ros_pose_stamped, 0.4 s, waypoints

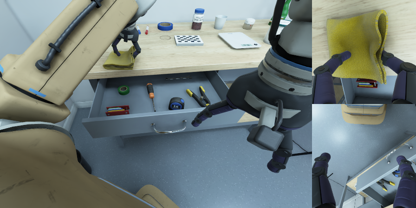R 284 12 258, 0 0 -100, 0 100 0, 126, tips 0 -74 146, 0 74 147. L 477 530 193, 7 35 -93, 60 -76 -24, 50, tips 0 34 146, 0 -33 146. Camera 98 51 496, 53 42 -74, 62 -79 0
right_pose: {position: {x: 0.2839, y: 0.0116, z: 0.2577}, orientation: {x: 0.000, y: -1.000, z: 0.001, w: 0.001}}
right_gripper: {position: 0.1261}
right_thumb: {thumb_x: 0.0000, thumb_y: -0.0744, thumb_z: 0.1461}
right_index: {index_x: 0.0000, index_y: 0.0736, index_z: 0.1467}
left_pose: {position: {x: 0.4770, y: 0.5299, z: 0.1929}, orientation: {x: -0.934, y: -0.307, z: -0.088, w: 0.159}}
left_gripper: {position: 0.0502}
left_thumb: {thumb_x: 0.0000, thumb_y: 0.0335, thumb_z: 0.1460}
left_index: {index_x: 0.0000, index_y: -0.0332, index_z: 0.1464}

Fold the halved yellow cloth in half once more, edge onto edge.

right_pose: {position: {x: 0.2839, y: 0.0117, z: 0.2577}, orientation: {x: 0.000, y: -1.000, z: 0.001, w: 0.001}}
left_pose: {position: {x: 0.4748, y: 0.5271, z: 0.2347}, orientation: {x: -0.933, y: -0.308, z: -0.117, w: 0.145}}
left_gripper: {position: 0.0496}
left_thumb: {thumb_x: 0.0000, thumb_y: 0.0332, thumb_z: 0.1459}
left_index: {index_x: 0.0000, index_y: -0.0335, index_z: 0.1466}
